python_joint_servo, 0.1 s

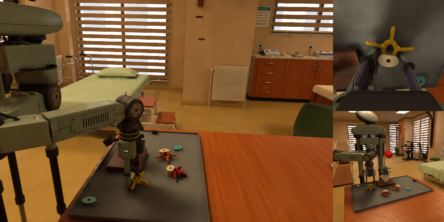R joints 70 91 -89 133 -89 90 -125, 574 -21 38, -1 0 -100, 14 -99 0, 44. Torso joints 619. Base. Camera 874 -642 501, -26 91 -32, 96 29 2
arm.servo_j([1.223, 1.590, -1.560, 2.327, -1.545, 1.570, -2.177])
arm.gripper.move(0.044)
torso.move(0.619)
base.move(0.000, 0.000, 0.000)

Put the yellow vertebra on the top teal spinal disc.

arm.servo_j([1.220, 1.595, -1.549, 2.326, -1.534, 1.574, -2.175])
arm.gripper.move(0.034)
